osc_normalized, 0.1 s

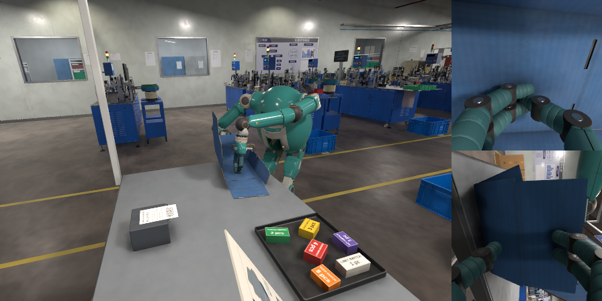R 535 -66 879, 69 72 0, 0 0 100, 59, tips 0 -39 146, 12 38 147, -12 38 147. L 713 102 817, 18 -1 -98, 67 73 12, 0, tips 0 1 142, 12 0 143, -12 -1 145. Base. Camera 1604 712 1304, -75 -58 -33, -60 80 -3

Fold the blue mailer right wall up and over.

[0.026, 0.027, 0.015, 0.000, 0.000, 0.000, 0.04, 0.000, 0.000, 0.000, 0.000, 0.000, 0.000, 0.000, 0.000, 0.000, 0.000, 0.000, 0.000, 0.000, 0.000, 0.000, 1.00, 0.000, 0.000, 0.000, 0.000, 0.000, 0.000, 0.000, 0.000, 0.000, 0.000, 0.000, 0.000]
